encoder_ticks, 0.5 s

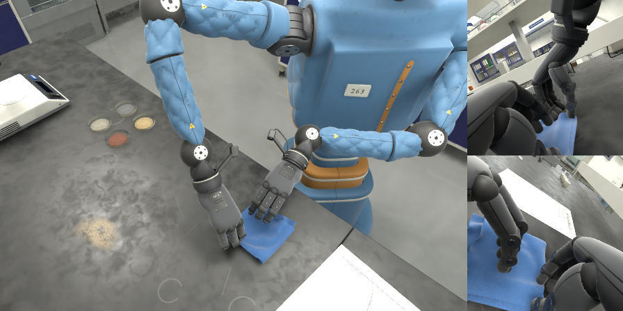R joints -23 120 -9 113 10 2 93, 483 -411 19, 4 5 -100, 91 42 5, 18, tips 17 29 124, 25 64 124, 6 64 125, -14 65 121. L joints 58 -23 -92 75 -17 -63 90, 425 -342 30, 35 -47 -81, -78 33 -53, 30, tips 17 -23 123, 26 -69 124, 6 -70 124, -15 -71 121. Torso joints 262. Camera 870 -415 738, -66 2 -75, 4 100 -1
1783,3416,1946,3330,2157,2071,3109,18,17,29,124,25,64,124,6,64,125,-14,65,121,2713,1787,1007,2904,1860,1330,3072,30,17,-23,123,26,-69,124,6,-70,124,-15,-71,121,262

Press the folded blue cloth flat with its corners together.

1771,3410,1954,3323,2155,2071,3106,18,16,29,124,25,64,125,6,64,125,-15,65,121,2711,1787,1003,2897,1858,1334,3075,41,15,-12,124,26,-69,125,6,-70,125,-15,-70,121,262
